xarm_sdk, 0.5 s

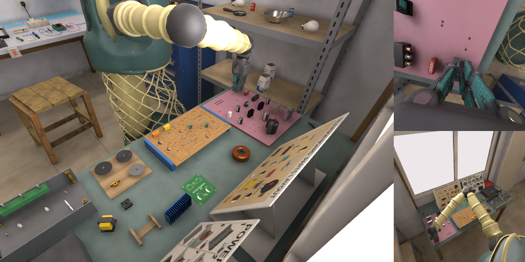R 624 -144 24, 0 0 -100, -84 54 0, 12. Base. Camera 644 -1177 629, -18 71 -68, 97 24 0
arm.set_servo_cartesian([623.9, -143.9, 23.9, -179.9, -0.1, -122.5])
arm.set_gripper_position(89)
base.move(0.0, 0.0, 0.0)

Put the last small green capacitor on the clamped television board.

arm.set_servo_cartesian([622.5, -146.6, 71.2, -179.8, -0.1, -122.5])
arm.set_gripper_position(61)
